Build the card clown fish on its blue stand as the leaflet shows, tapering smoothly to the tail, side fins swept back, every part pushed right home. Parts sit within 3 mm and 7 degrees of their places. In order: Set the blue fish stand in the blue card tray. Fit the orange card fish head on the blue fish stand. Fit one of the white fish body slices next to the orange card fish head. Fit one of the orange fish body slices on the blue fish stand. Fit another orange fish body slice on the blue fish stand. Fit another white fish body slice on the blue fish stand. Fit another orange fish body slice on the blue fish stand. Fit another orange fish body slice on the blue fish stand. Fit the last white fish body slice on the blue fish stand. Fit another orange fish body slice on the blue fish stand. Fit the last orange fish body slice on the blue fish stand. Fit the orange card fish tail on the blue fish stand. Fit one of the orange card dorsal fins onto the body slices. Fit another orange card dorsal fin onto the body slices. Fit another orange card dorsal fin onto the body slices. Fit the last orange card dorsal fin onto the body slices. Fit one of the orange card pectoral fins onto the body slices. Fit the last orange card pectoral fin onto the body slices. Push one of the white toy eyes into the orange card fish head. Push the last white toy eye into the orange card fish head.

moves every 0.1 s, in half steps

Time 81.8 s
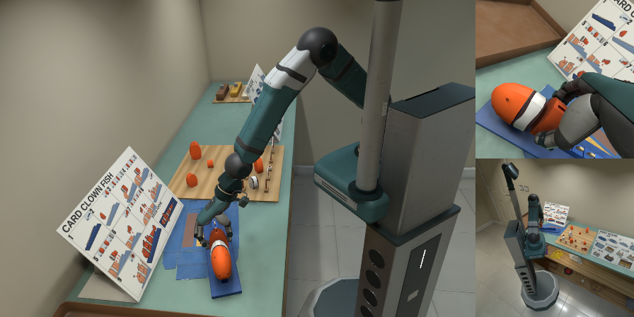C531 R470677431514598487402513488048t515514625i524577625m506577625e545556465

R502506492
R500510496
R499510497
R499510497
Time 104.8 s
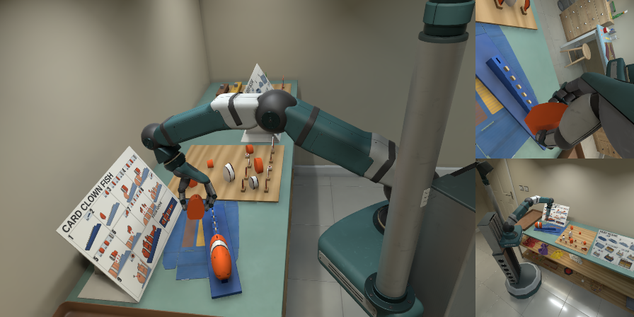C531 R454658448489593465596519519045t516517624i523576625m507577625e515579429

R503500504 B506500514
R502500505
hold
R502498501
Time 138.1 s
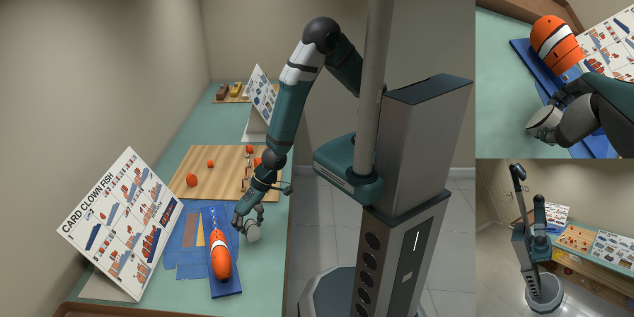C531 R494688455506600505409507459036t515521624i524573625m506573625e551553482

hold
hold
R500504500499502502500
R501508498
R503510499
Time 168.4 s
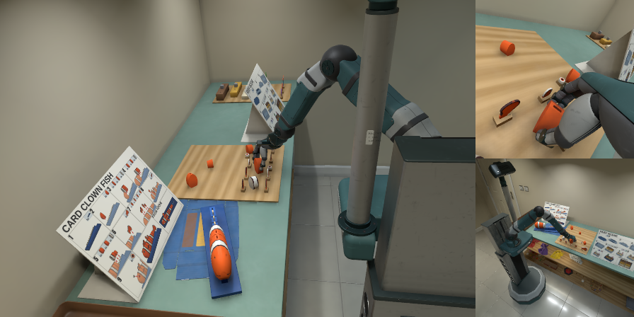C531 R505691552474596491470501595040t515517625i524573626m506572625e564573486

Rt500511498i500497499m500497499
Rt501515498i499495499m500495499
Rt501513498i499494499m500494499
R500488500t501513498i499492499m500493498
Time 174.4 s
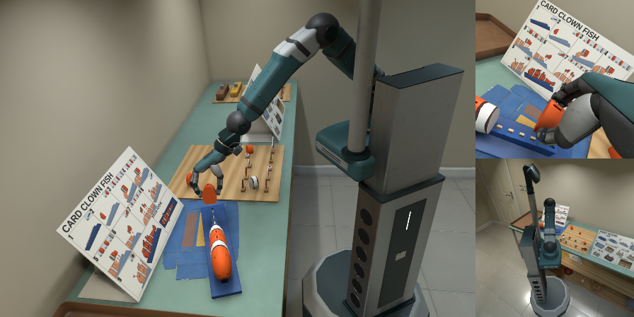C531 R464660466501597474400500496037t516520624i524573626m507572625e557555509

R500498500 B514501543
B510501530
R499500502 B506500518
hold
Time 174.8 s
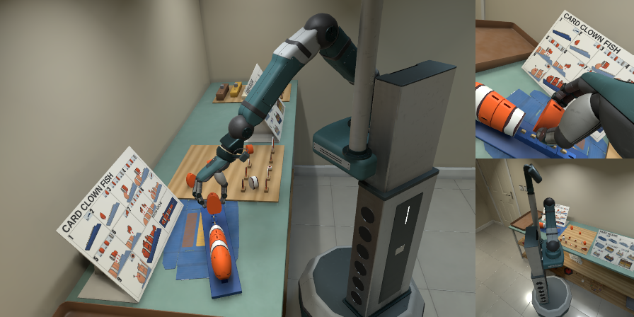C531 R468660455504597474401500486037t516520624i524573626m507572625e555556508

hold
R502498501
hold
hold
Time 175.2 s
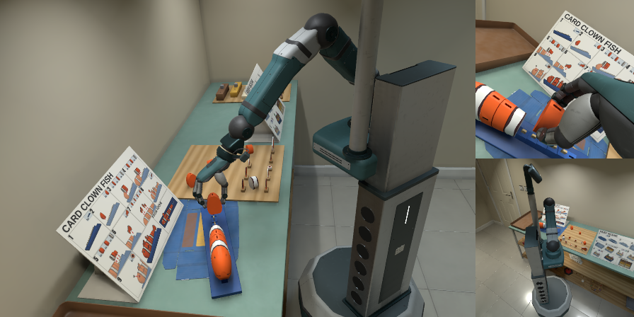C531 R468660455504597474401500486037t516520624i524573626m507572625e556555508

R500500500
hold
hold
R497518492
R494540486497500501500
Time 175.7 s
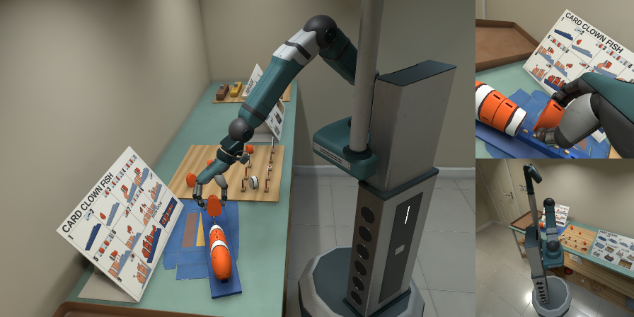C531 R467663454504597474401500486037t516520624i524573626m507572625e555556507

R495556484t500513498i500493498m499493498
R498562486
R499554488
R499542493
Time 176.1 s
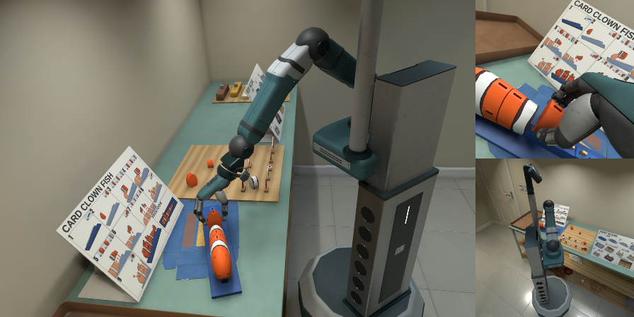C531 R467675451504596473401500485037t515519624i524572625m506571625e549563503

R499524497500500500500
hold
hold
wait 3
R502500496
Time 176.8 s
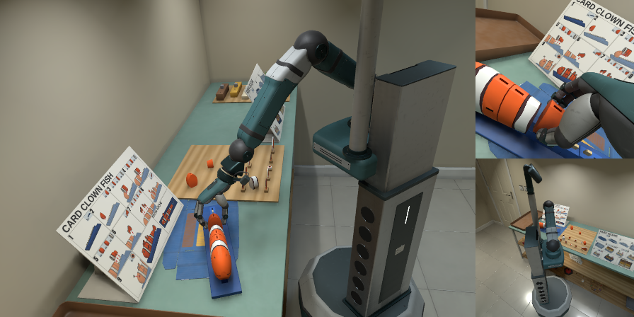C531 R466677451504596473401500485037t515519624i524572625m506571625e548565502

R502504492501498498500
R502506492
R503508495
R503508499
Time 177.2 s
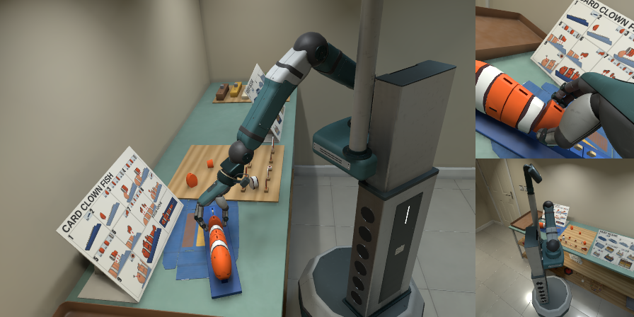C531 R467678450505596474401501485037t515519624i524572625m506571625e547566502

R501510498
R500512500
R500512500
R500510500
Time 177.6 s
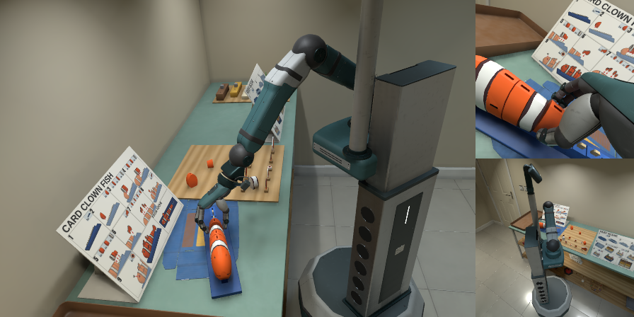C531 R467681449505596474401501485037t515519624i524572625m506571625e546568501

R501510498
hold
R502502501
hold
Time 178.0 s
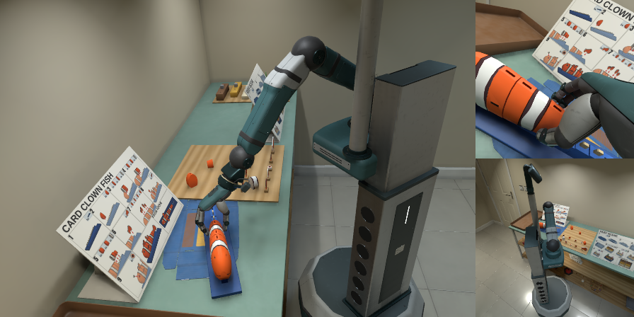C531 R467682449505596473401501484037t515519624i524572625m506571625e546568501

hold
Rt501512498i499494499m500495499
Rt501506500i500497500m500498500
Rt500499500i500501500m500501500
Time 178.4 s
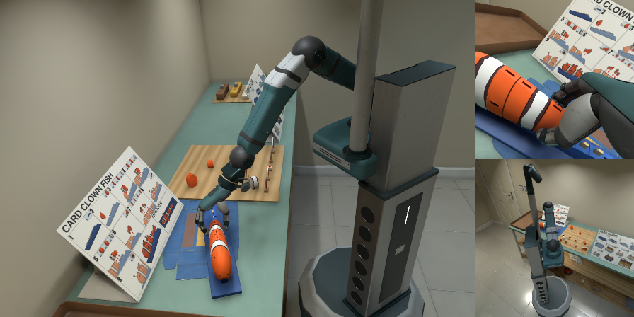C531 R467682449505596473401501484038t516519625i524573625m506572625e546568501

Rt500497500i500502500m500502500
Rt500496500i500504500m500504500
R500500500t500488500i500513500m500514500
Rt500478500i500524500m500524500
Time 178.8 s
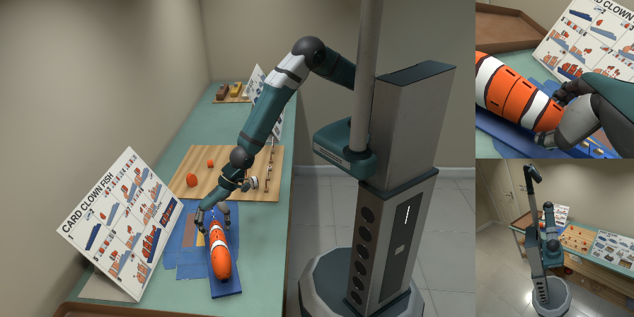C531 R467682449505596473401501484057t516510625i524582626m506582625e546568501

Ri499518500m500521500
Ri499512500
Ri500504500
hold
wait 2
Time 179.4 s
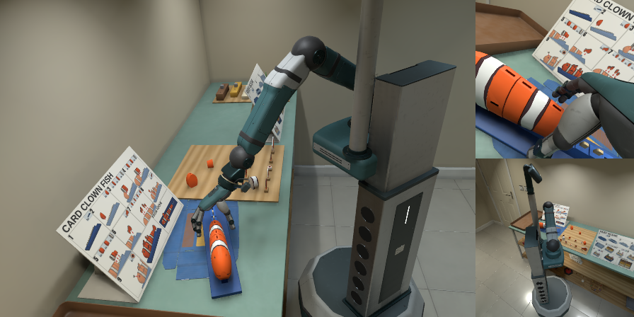C531 R467682449505596473401501484090t516494624i524599626m506599625e546568501

R500484500
R501462503
R494446521505496503500
R483444547512492508500
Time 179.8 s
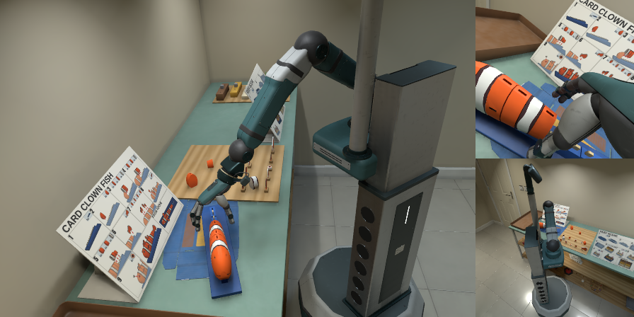C531 R466675451504597475401500483090t516494624i524599626m506599625e548564503

R472464578516488513500
R465490599523486516500
R461506612526484515500
R461512617529484514500
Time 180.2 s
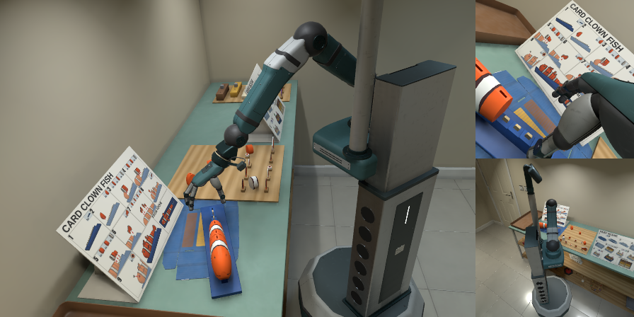C531 R459671471495599490404493473090t516494624i524599626m506599625e548561511

R460512619529484514500
R457512620530484515500
R455512616531486514500
R455512614530486511500
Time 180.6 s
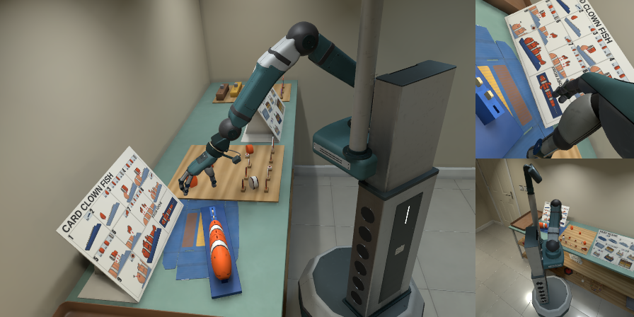C531 R450674497485598511409491460090t516494624i524599626m506599625e544562520

R457510615532486512500
R459508616532484512500
R463510609531486509500
R465514599528488507500
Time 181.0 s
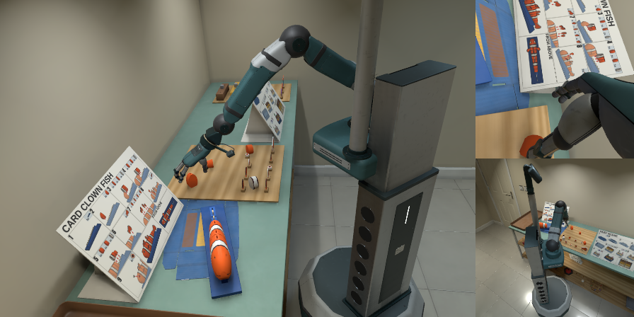C531 R441676521475592532415495448090t516494624i524599626m506599625e539566528

R474518579522490505500
R484522554516494504500
R491518531510496503500
hold
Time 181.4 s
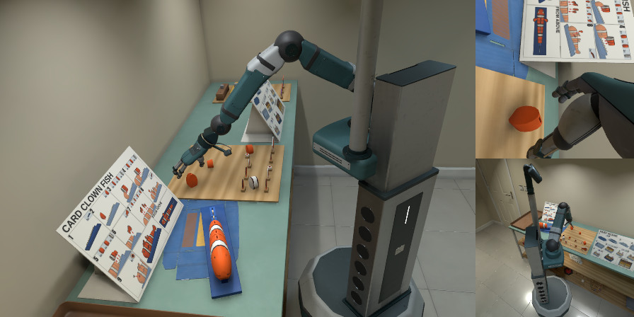C531 R437680534471586541418500443090t516494624i524599626m506599625e536570532

R500500504
hold
Rt499502500i500499500m500498500
R502510501t499512500i500489500m500488500
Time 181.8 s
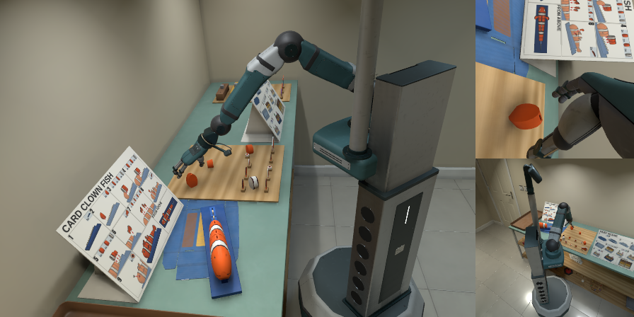C531 R437680535471586542418500443089t516495625i524599626m506599625e536570533

R502524501m500488500
R502538501t500510500i500491500m500488500
R502546501t500508500i500491500m500495500
R500542500t500504500i500497500m500495500
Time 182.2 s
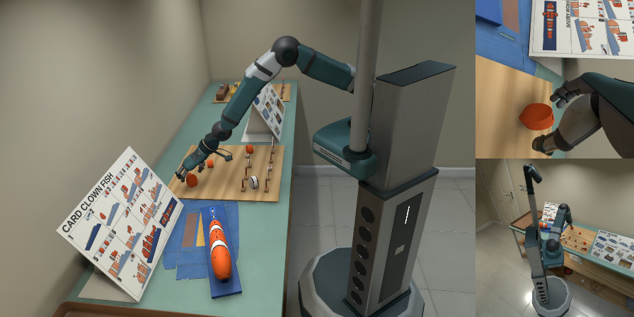C531 R437688535471586542418500443062t515508625i524586626m506585625e533575533

R501532498t500503500i500497500
R501518498t500499500i500500499m500499500
R500506500t501507499i499496499m500496499
Rt500500499i500500499m500499500
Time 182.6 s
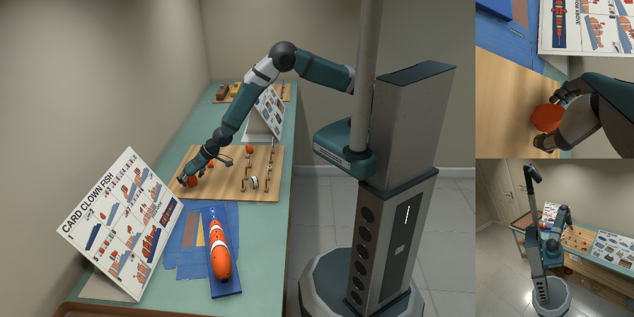C531 R437692535471586542418500443056t515511625i524582625m506582625e531578533

Rt500508499i500496500m500495499
Rt500502500i500498500m500498500
Rt500505500i500495500m500496500
Rt500504501i500495501m500496501
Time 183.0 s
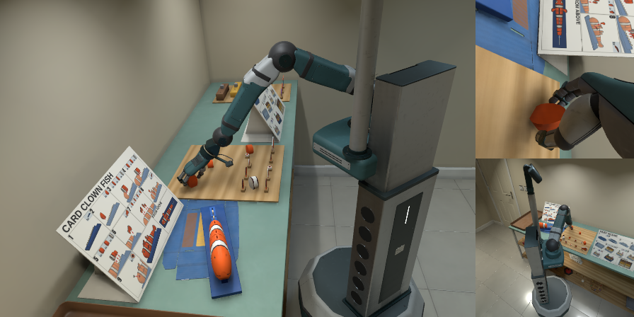C531 R437692535471586542418500443047t515516624i524579625m506578625e531578533

Rm500496500
Rt500503500i500495500m500495500
Rt500504500i500494500m500495500
Rt500505500i500494500
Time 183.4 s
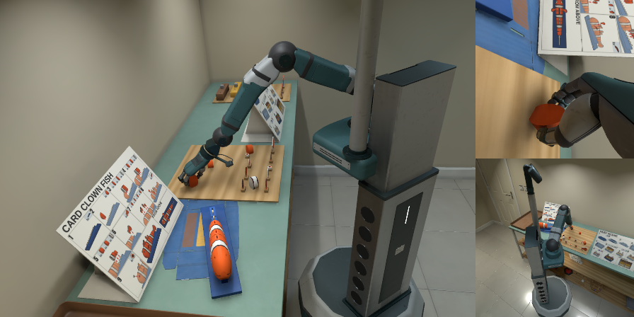C531 R437692535471586542418500443037t515520625i524573626m506572625e531578533

Rt500499500i500499500
Rt500504499i500498499
Rt501510498i499496499m500497499
Rt501515497i499494498m500495498
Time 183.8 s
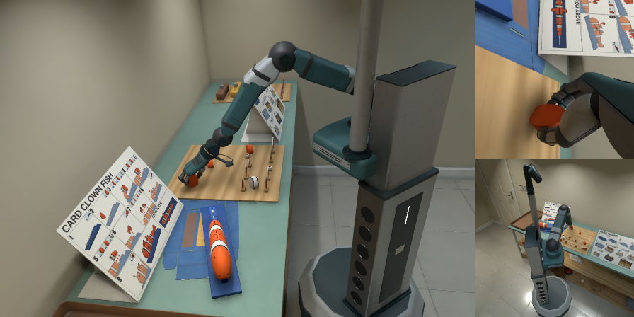C531 R437692535471586542418500443035t515521624i524572626m506571625e531578533

R504484497
R505462494i499492498m500494498
R516442477500496500500
R532430454500492500500
